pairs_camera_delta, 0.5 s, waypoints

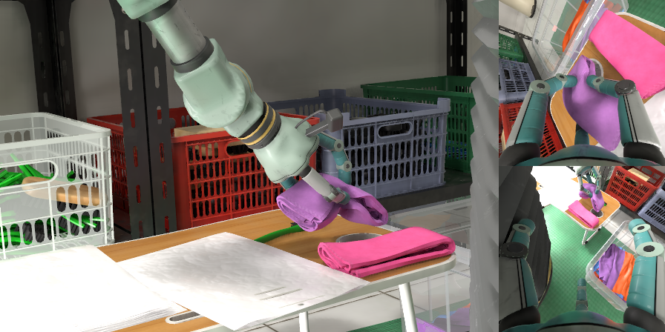R 462 -48 887, -78 41 46, 54 7 84, 142, tips 0 -82 147, 71 41 147, -71 41 147. L 124 34 1113, 69 53 49, 23 49 -84, 18, tips 0 17 145, 14 -9 145, -16 -9 145. Camera 594, -5 -98 -19

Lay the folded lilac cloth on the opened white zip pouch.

R: position x=+0 y=+0 z=+0 rotation rx=+0.0 ry=+0.0 rz=-0.1 | L: position x=-120 y=+17 z=-61 rotation rx=-0.2 ry=-4.7 rz=-1.2 grip=-16 thumb thumb_x=+0 thumb_y=-5 thumb_z=-2 index index_x=-5 index_y=+3 index_z=-2 middle middle_x=+6 middle_y=+3 middle_z=-3
